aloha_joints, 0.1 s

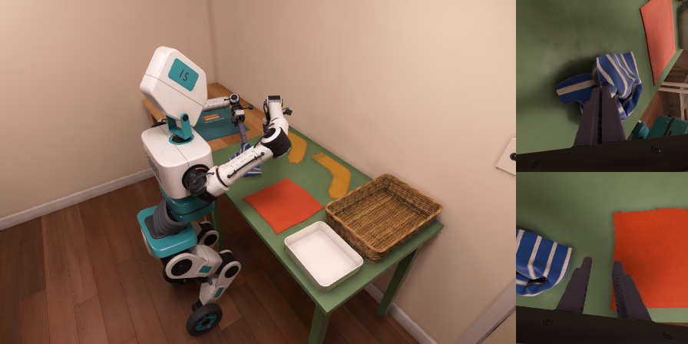R joints 126 23 -108 87 -57 90 66, 461 -98 169, -1 0 -100, -12 -99 0, 31. L joints 81 54 -75 79 -49 88 10, 475 193 84, -20 -72 -66, -18 -64 75, 2. Torso joints 230. Base. Camera -218 -1026 944, 43 67 -61, 84 -55 -2
[1.405, 0.944, -1.311, 1.377, -0.855, 1.535, 0.168, 0.01, 2.191, 0.402, -1.887, 1.522, -1.001, 1.565, 1.148, 0.24, 0.230, 0.000, 0.000, 0.000]

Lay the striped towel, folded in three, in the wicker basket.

[1.441, 0.982, -1.312, 1.368, -0.906, 1.591, 0.149, 0.00, 2.174, 0.293, -1.921, 1.407, -0.980, 1.526, 1.402, 0.24, 0.230, 0.000, 0.000, 0.000]
